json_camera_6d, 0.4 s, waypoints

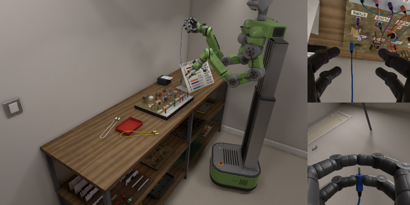R 255 -621 1682, -81 -8 -58, 0 -99 13, 0, tips 18 -7 129, 18 4 129, -18 12 130, -18 -11 130. L 315 -248 1906, -51 61 60, -43 42 -80, 59, tips 18 38 146, 18 -38 147, -18 -37 147, -18 38 147. Base. Camera 921, 0 -89 -47
{"right": {"position": [0.255, -0.621, 1.682], "rotation": [0.587, -0.108, -0.802, -0.003, -0.991, 0.132], "gripper": 0.000, "thumb": [0.018, -0.007, 0.129], "index": [0.018, 0.004, 0.129], "middle": [-0.018, 0.012, 0.130], "ring": [-0.018, -0.011, 0.130]}, "left": {"position": [0.315, -0.248, 1.906], "rotation": [0.741, 0.670, -0.048, -0.434, 0.422, -0.796], "gripper": 0.059, "thumb": [0.018, 0.038, 0.146], "index": [0.018, -0.038, 0.147], "middle": [-0.018, -0.037, 0.147], "ring": [-0.018, 0.038, 0.147]}, "base": [0.000, 0.000, 0.000]}

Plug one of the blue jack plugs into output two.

{"right": {"position": [0.256, -0.622, 1.683], "rotation": [0.588, -0.108, -0.802, -0.002, -0.991, 0.132], "gripper": 0.000, "thumb": [0.018, -0.002, 0.126], "index": [0.018, -0.007, 0.123], "middle": [-0.018, 0.001, 0.124], "ring": [-0.018, 0.000, 0.123]}, "left": {"position": [0.316, -0.249, 1.907], "rotation": [0.740, 0.670, -0.049, -0.434, 0.421, -0.796], "gripper": 0.060, "thumb": [0.018, 0.038, 0.146], "index": [0.018, -0.038, 0.147], "middle": [-0.018, -0.038, 0.147], "ring": [-0.018, 0.038, 0.147]}, "base": [0.006, 0.015, -0.012]}
